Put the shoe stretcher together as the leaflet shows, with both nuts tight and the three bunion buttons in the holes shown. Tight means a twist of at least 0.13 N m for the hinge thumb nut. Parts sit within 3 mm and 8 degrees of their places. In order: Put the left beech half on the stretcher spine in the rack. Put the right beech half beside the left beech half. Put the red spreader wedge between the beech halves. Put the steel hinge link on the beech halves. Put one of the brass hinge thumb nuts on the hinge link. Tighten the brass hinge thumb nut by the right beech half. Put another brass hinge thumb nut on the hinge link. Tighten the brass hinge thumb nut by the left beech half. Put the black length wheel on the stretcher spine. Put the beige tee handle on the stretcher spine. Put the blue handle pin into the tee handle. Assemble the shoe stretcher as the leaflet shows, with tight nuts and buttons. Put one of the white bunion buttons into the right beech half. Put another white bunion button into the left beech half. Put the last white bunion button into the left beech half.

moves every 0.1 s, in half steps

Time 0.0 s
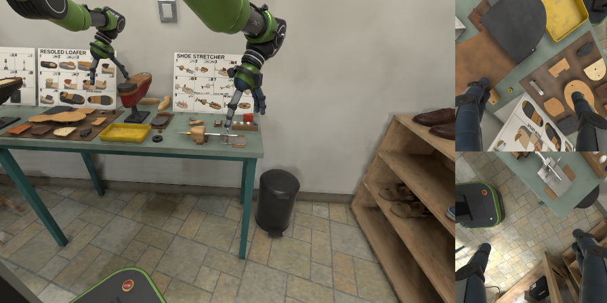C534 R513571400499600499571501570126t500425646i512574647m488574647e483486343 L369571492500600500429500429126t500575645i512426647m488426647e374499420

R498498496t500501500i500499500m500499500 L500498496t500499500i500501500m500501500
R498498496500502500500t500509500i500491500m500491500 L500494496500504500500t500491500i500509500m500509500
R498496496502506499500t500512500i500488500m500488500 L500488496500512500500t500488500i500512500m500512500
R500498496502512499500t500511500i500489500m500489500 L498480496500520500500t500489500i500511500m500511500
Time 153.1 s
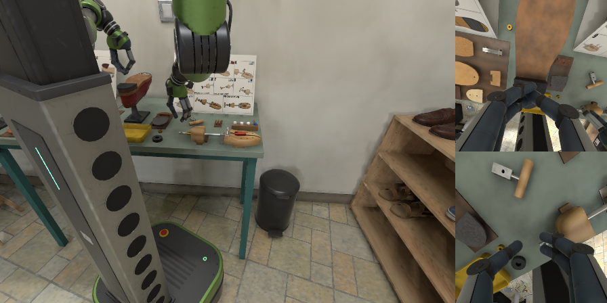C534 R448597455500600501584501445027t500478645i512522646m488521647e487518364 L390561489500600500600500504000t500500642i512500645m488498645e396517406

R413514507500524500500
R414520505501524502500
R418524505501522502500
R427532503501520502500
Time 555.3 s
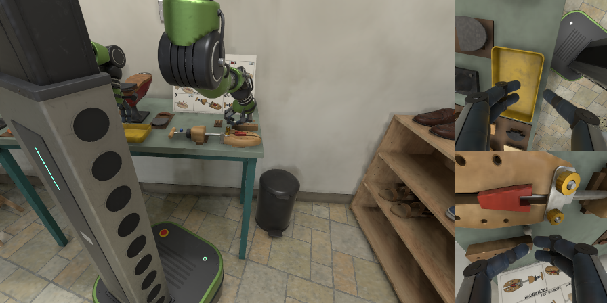C534 R510606457474587542403477489006t500488635i512511633m488512633e484523355 L401597435500599517501517401036t500527645i512475646m488474646e372505369

Rt500503502i500497501m500501502
hold
Rt500502502i500497501m500501502
Rt500500502i500497501m500502502
R500500500t500499502
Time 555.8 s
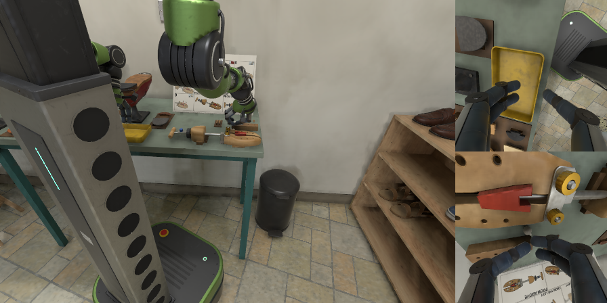C534 R510606457474587542403477489003t500491638i512507635m488513637e484523355 L401597435500599517501517401036t500527645i512475646m488474646e372505369

R498502501t500498503i500498501m500502502
R499502503t500498502i500500501
R499502503t500497503i500501502m500502502
R499502503t500497503
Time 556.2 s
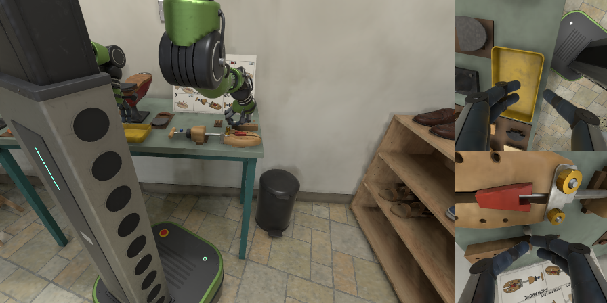C534 R510606458474587542403477489007t500488641i512507637m488515638e484523355 L401597435500599517501517401036t500527645i512475646m488474646e372505369

R499504503i500501502m500502502
Rt500497503i500501502
R500504500t500496503i500501502m500502502
Ri500502502
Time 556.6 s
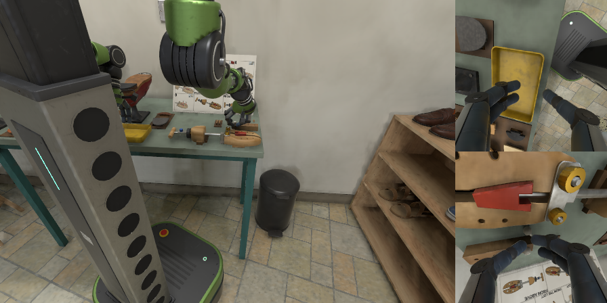C534 R510607458474587542403477489013t500484644i512509639m488518641e484523356 L401597435500599517501517401036t500527645i512475646m488474646e372505369

Rt500497502m500502502
Ri500502502
Rm500502502
Ri500502502m500502502
Ri500502502
Rm500502502
R500500500i500502502m500502502
R500502500i500502502m500503502
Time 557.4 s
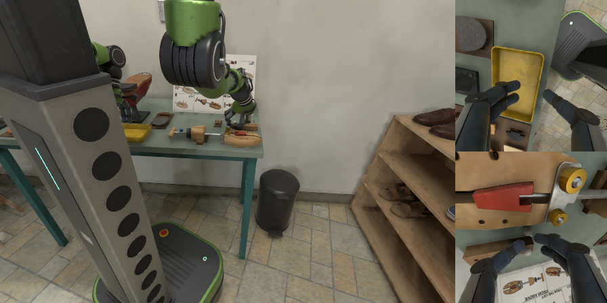C534 R510607458474587542403477489020t500481646i512513643m488523645e484523356 L401597435500599517501517401036t500527645i512475646m488474646e372505369

R498502501
R498504501i500502501m500503501
R499504503i500502502
R499506503
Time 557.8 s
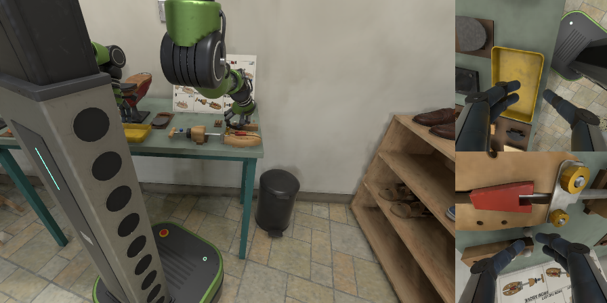C534 R509608458474587542403477489022t500481646i512516645m488525646e484523356 L401597435500599517501517401036t500527645i512475646m488474646e372505369

R497506503i500502502
R497506503i500502501
R497506503
R499506503
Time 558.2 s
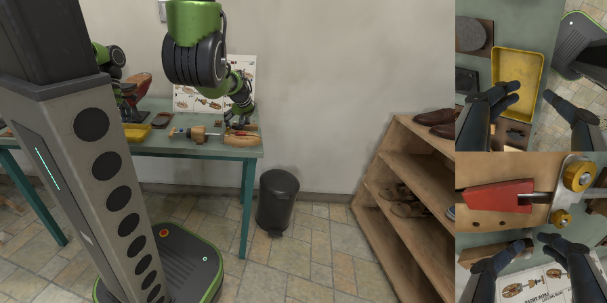C534 R509609459474587542403477490023t500481646i512518647m488526646e485523357 L401597435500599517501517401036t500527645i512475646m488474646e372505369

R499506503
R499506503
hold
R498502501
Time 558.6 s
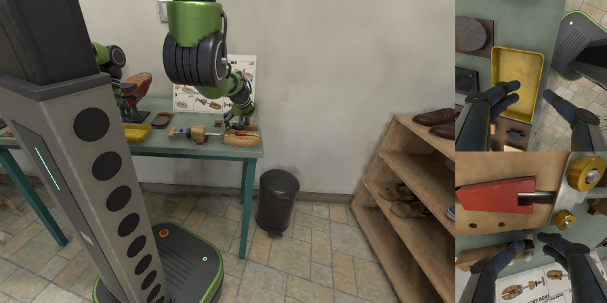C534 R509610460474587542403477489024t500481646i512518647m488526646e485523358 L401597435500599517501517401036t500527645i512475646m488474646e372505369

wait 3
R500502500
R500506500501500497500
R500508500503500497500
R497510499504500494500
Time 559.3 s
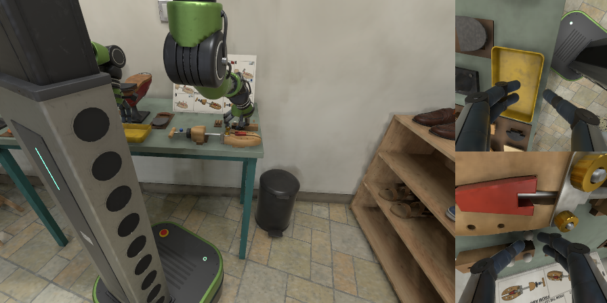C534 R509611460475587543403478489024t500481646i512518647m488526646e485523358 L401597435500599517501517401036t500527645i512475646m488474646e372505369

R497508499
R499508498
R502506499
hold
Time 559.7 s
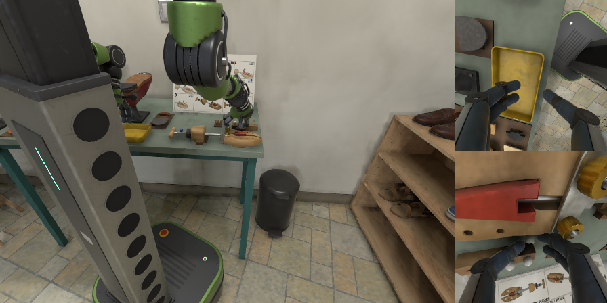C534 R509613460477587544403480489024t500481646i512518647m488526646e485523358 L401597435500599517501517401036t500527645i512475646m488474646e372505369

R500504500
R500504500
R499506498
R499498498t500498499
hold
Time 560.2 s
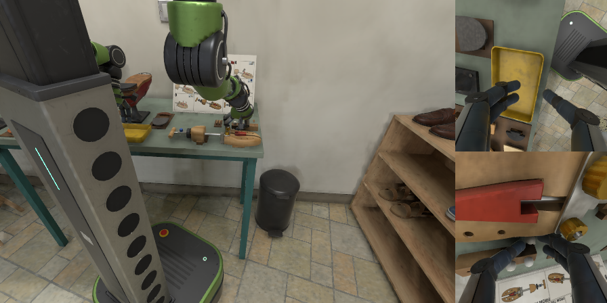C534 R509613460477587544403480489023t500482645i512518647m488526646e485523358 L401597435500599517501517401036t500527645i512475646m488474646e372505369

Rt500497500
Rt500499500
R500500500t500501501
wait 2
R498500501t500501500
hold
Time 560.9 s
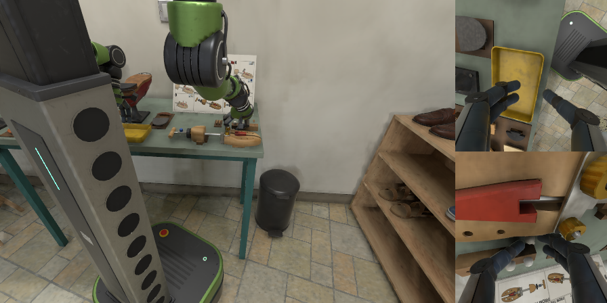C534 R509613460477587544403480489024t500481646i512518647m488526646e485523358 L401597435500599517501517401036t500527645i512475646m488474646e372505369

hold
R500500500
hold
Rt500500499
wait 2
Rt500503501i500497500
Rt500508498i500493498
Rt500508498
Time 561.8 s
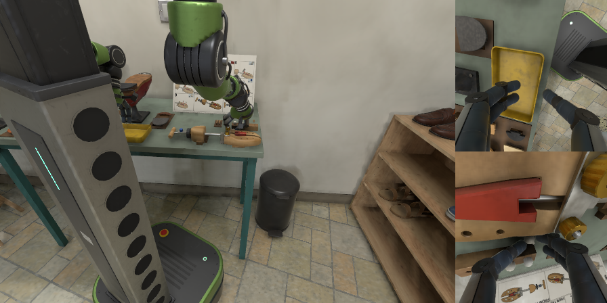C534 R509613460477587544403480489017t500486644i512514646m488526646e485523358 L401597435500599517501517401036t500527645i512475646m488474646e372505369

Rt500509497i500493498
Rt500508497i500493497
Rt500509496
Rt500509495
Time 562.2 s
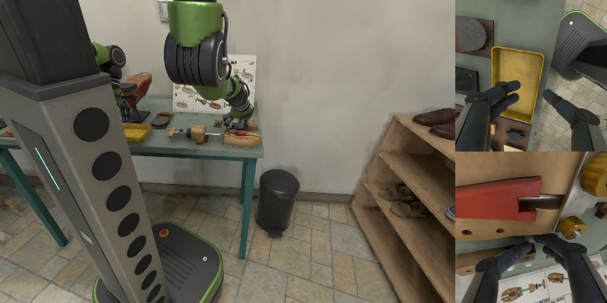C534 R509613460477587544403480489009t500493642i512512645m488526646e485523358 L401597435500599517501517401036t500527645i512475646m488474646e372505369

Rt500509496
hold
Rt500507497
hold
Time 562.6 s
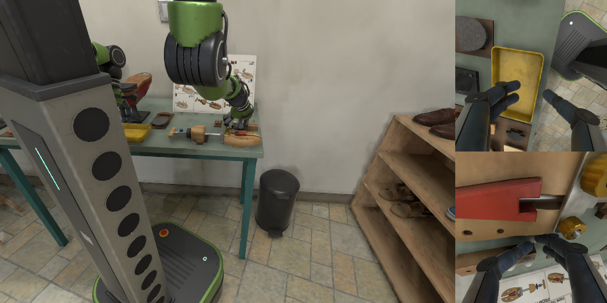C534 R509613460477587544403480489009t500494641i512514645m488526646e485523358 L401597435500599517501517401036t500527645i512475646m488474646e372505369

hold
Rt500495500i500503499
Rt500496499
R500500500
Rt500496500i500504500
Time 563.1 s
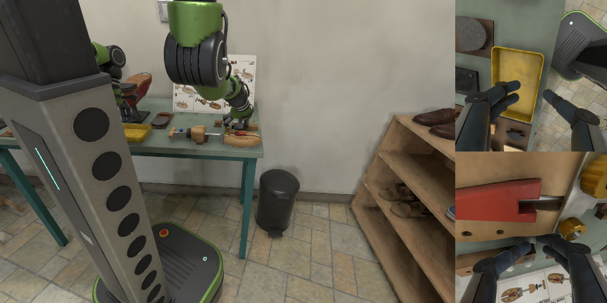C534 R509613460477587543403480489013t500491640i512516644m488526646e485523358 L401597435500599517501517401036t500527645i512475646m488474646e372505369

Rt500498501i500505501
Rt500498502i500504501
Rt500499502i500501501
Rt500499502i500500501
Rt500498502i500499501
Rt500498502i500500501
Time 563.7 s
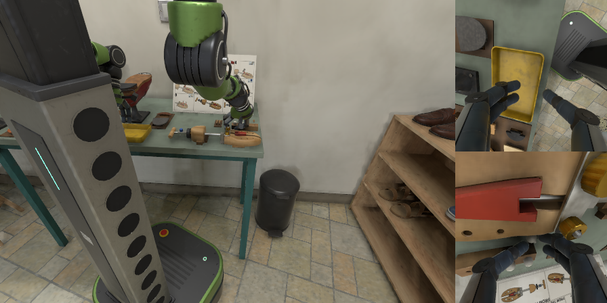C534 R509613460477587544403480489019t500487644i512520646m488526646e485523359 L401597435500599517501517401036t500527645i512475646m488474646e372505369

Rt500497502
Rt500498502
hold
R499500498501500497500
R499500498504500494500
R498502496506500489500
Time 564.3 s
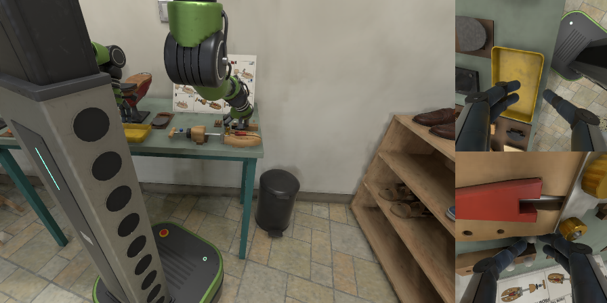C534 R509613460478587544402481489021t500484646i512520646m488526646e485523358 L401597435500599517501517401036t500527645i512475646m488474646e372505369

R500502496508500488500
R497502495507500486500
hold
hold
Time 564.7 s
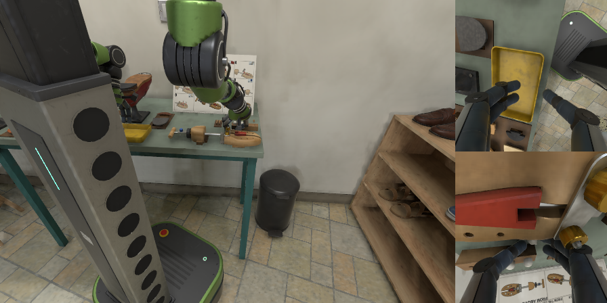C534 R509613459485587547401489488021t500484646i512520646m488526646e485523356 L401597435500599517501517401036t500527645i512475646m488474646e372505369

R499502498502500499500
Ri500500501
R500500500500500500500
Ri500499501
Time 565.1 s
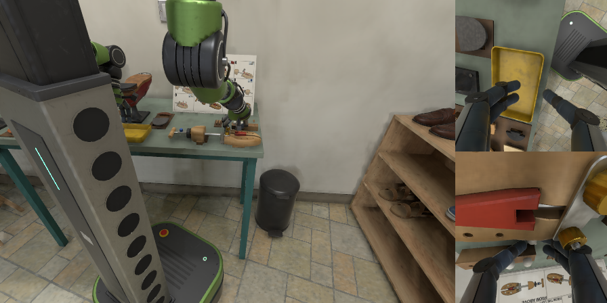C534 R509613459485587548401490488021t500484646i512519646m488526646e485523356 L401597435500599517501517401036t500527645i512475646m488474646e372505369

R500500500
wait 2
Ri500501500
hold
R502502499499500503500i500502500
R502500499i500502500
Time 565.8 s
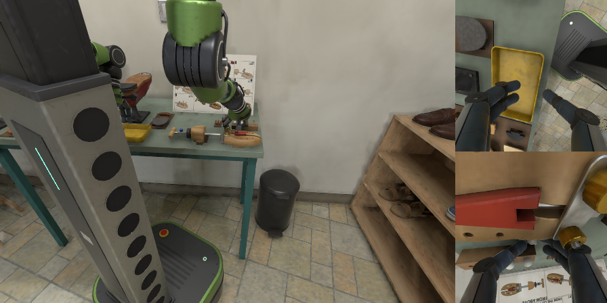C534 R509613459485587547401489488021t500484646i512520647m488526646e485523356 L401597435500599517501517401036t500527645i512475646m488474646e372505369

R500500500497500503500i500502500
R500500500499500503500i500502499
Ri500501499
Ri500499500
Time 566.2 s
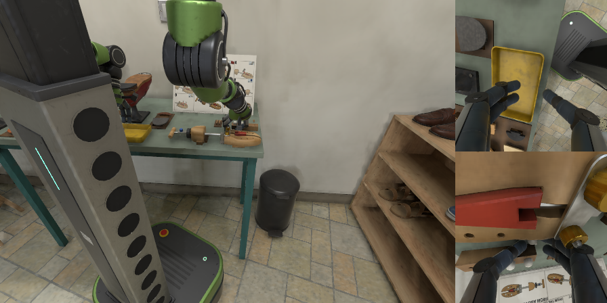C534 R509613459483587547401487488022t500485646i512521646m488526646e485523356 L401597435500599517501517401036t500527645i512475646m488474646e372505369

hold
Ri500497501
Ri500493498
Ri500493498
Ri500493498
Ri500493498
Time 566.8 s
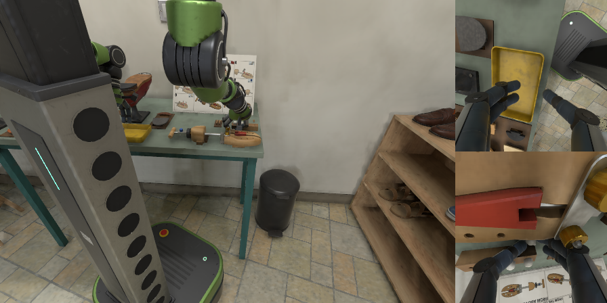C534 R509613459483587547401487488018t500485646i512514645m488526646e485523356 L401597435500599517501517401036t500527645i512475646m488474646e372505369

Ri500494498
Ri500493497
Rt500500499i500493497
Ri500493497
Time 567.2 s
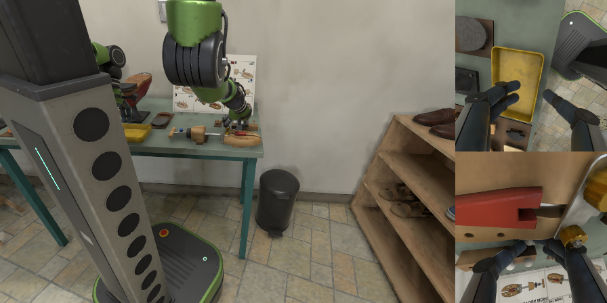C534 R509613459483587547401487488018t500483646i512510643m488526646e485523356 L401597435500599517501517401036t500527645i512475646m488474646e372505369

hold
Rt500503499i500494498
Rt500505499
hold
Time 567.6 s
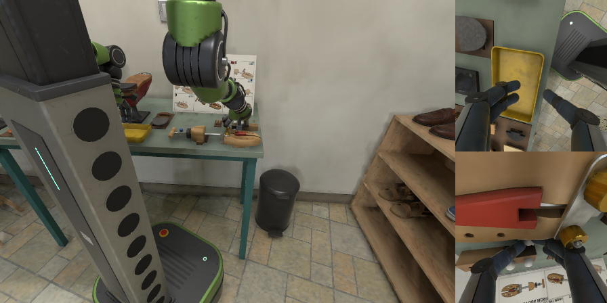C534 R509613459483587547401487488018t500482645i512508643m488526646e485523356 L401597435500599517501517401036t500527645i512475646m488474646e372505369

hold
hold
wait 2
R500502500
hold
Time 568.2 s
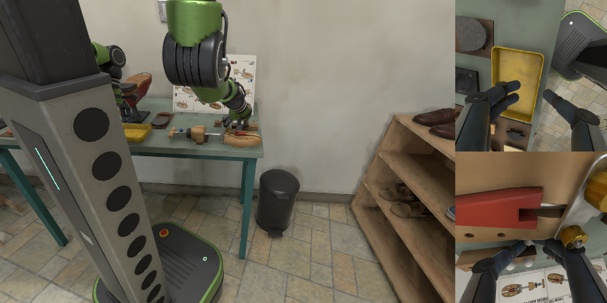C534 R509613459483587547401487489017t500483646i512509643m488526646e485523356 L401597435500599517501517401036t500527645i512475646m488474646e372505369

Rt500501500
Rt500502500
Rt500503500
Rt500504500
R500500500t500505499
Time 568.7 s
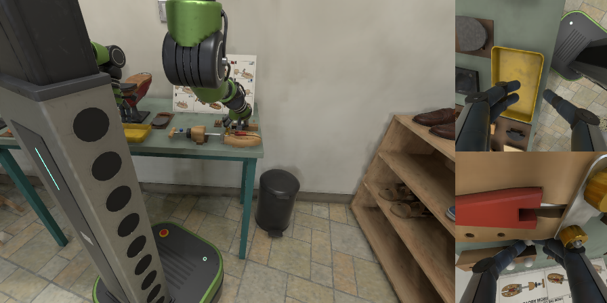C534 R509613459484587547401488489017t500483646i512509643m488526646e485523356 L401597435500599517501517401036t500527645i512475646m488474646e372505369

Rt500506498
R498498501t500506497
hold
R500494500
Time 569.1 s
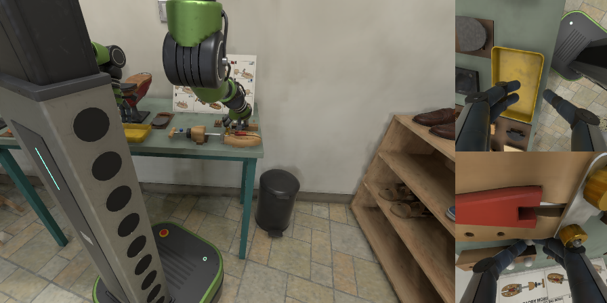C534 R509613459483587547401487489016t500485645i512510644m488526646e485523356 L401597435500599517501517401036t500527645i512475646m488474646e372505369

R500494500
R502494499t500504498
R499496498
hold
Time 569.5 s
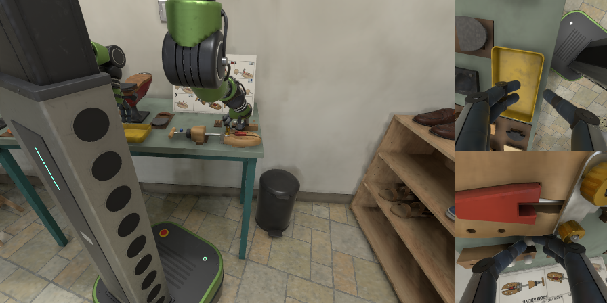C534 R509612459483587547401487489016t500484645i512510644m488526646e485523356 L401597435500599517501517401036t500527645i512475646m488474646e372505369

R499498498
hold
hold
Rt500500501m500506500
Rt500500502m500506501
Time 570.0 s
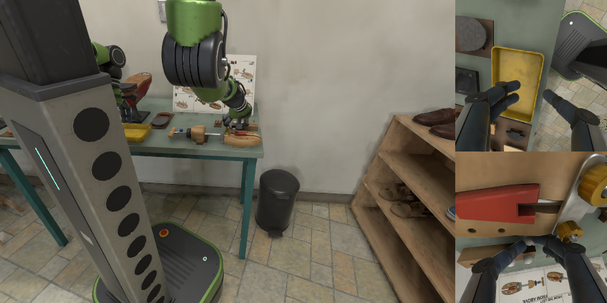C534 R509612459483587547401487489017t500484645i512510644m488526646e485523355 L401597435500599517501517401036t500527645i512475646m488474646e372505369

Rt500501502m500506501
Rt500503501m500506501
Rt500506499m500505500
Rt500505497m500505499
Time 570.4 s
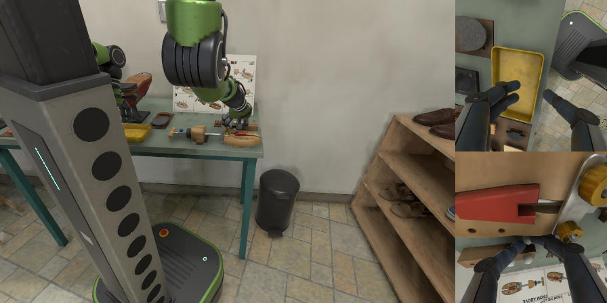C534 R509612459483587547401487489021t500483648i512507643m488534647e485523355 L401597435500599517501517401036t500527645i512475646m488474646e372505369

hold
hold
hold
R500492500
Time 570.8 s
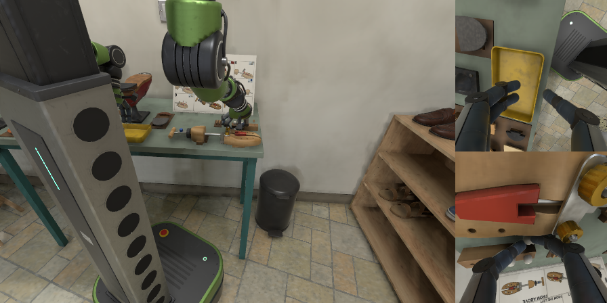C534 R509612459483587547401487489022t500483646i512508643m488537646e485523355 L401597435500599517501517401036t500527645i512475646m488474646e372505369

R501484497
R503476497
R502470495499498498500
R502462495496496491500
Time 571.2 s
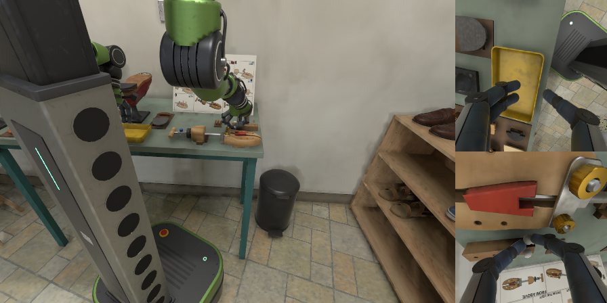C534 R509608459484587547401488488022t500483646i512508643m488537646e484523354 L401597435500599517501517401036t500527645i512475646m488474646e372505369

R500460491492490484500
R500460491489486476500
R500464491487486473500
R500468491487484473500
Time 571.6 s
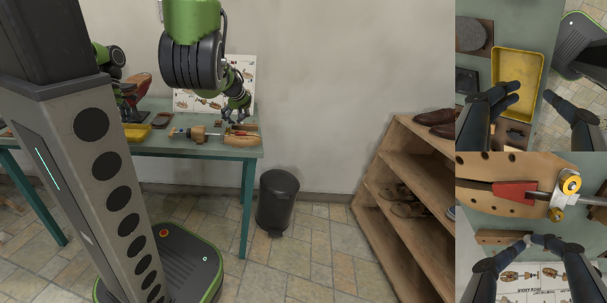C534 R510601457492591541402499482022t500483646i512508643m488537646e485522351 L401597435500599517501517401036t500527645i512475646m488474646e372505369

R499474489487484473500
R499478489489482472500
R500480487489482472500
R502480486489482472500
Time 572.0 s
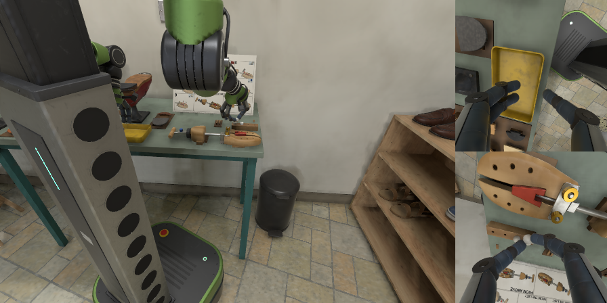C534 R510597455504594533405514471022t500483646i512508643m488537646e486522349 L401597435500599517501517401036t500527645i512475646m488474646e372505369

R502482486489482472500
R502484486490484474500
R501486484490484474500
R501488484489482472500
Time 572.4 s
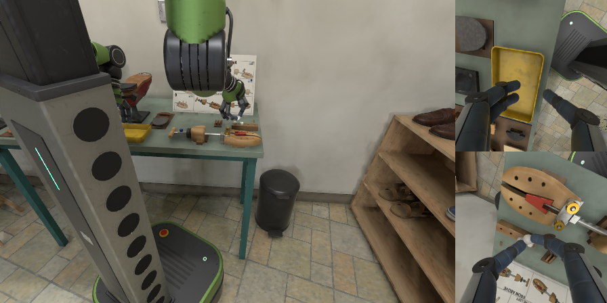C534 R511594452517594528413528460022t500483646i512508643m488537646e487522347 L401597435500599517501517401036t500527645i512475646m488474646e372505369

R503492483489482472500
R505494482489482472500
R504496480490482474500
R504498480490480474500
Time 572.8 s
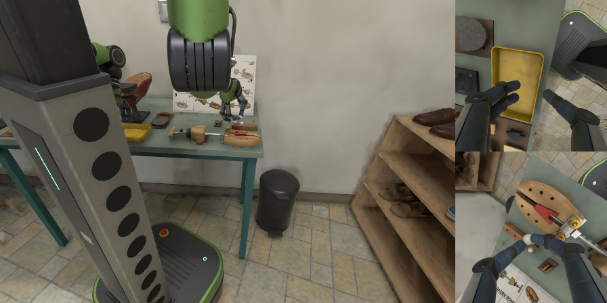C534 R512592449530592525424539448022t500483646i512508643m488537646e488521345 L401597435500599517501517401036t500527645i512475646m488474646e372505369

R506498480492480473500
R508498479492480473500
R508500479493480475500
R507500477493478475500
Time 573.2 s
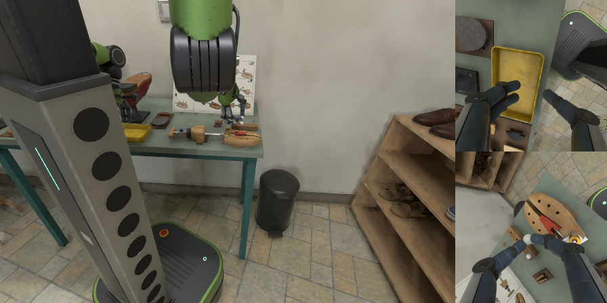C534 R513592446542587524438547437022t500483646i512508643m488537646e490520341 L401597435500599517501517401036t500527645i512475646m488474646e372505369

R506500475492478473500
R508500474492478473500
R510500478492480473500
R508502479491480476500
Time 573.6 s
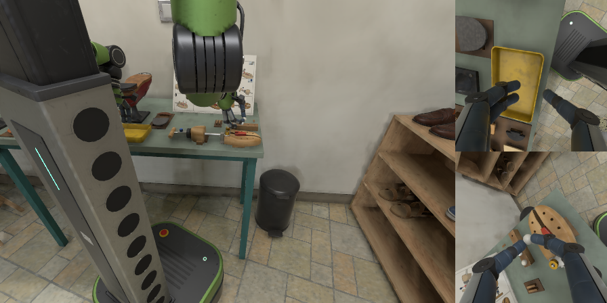C534 R514592441553581526456553427022t500484646i512508643m488537646e492519337 L401597435500599517501517401036t500527645i512475646m488474646e372505369

R506502480493480475500
R508502479493478475500
R508504479493478475500
R508504479493476475500
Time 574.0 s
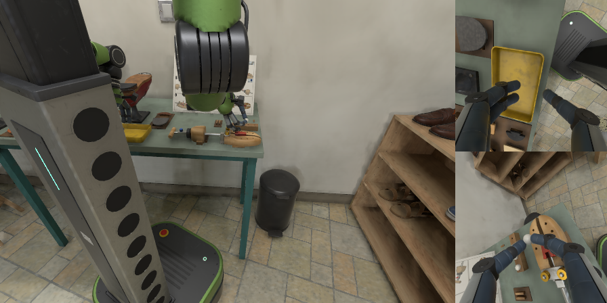C534 R516592438561573530474554420022t500484646i512508643m488537646e493518334 L401597435500599517501517401036t500527645i512475646m488474646e372505369

R507506477493476475500
R507508477494476477500
R506510480495476476500
R507512481495476476500
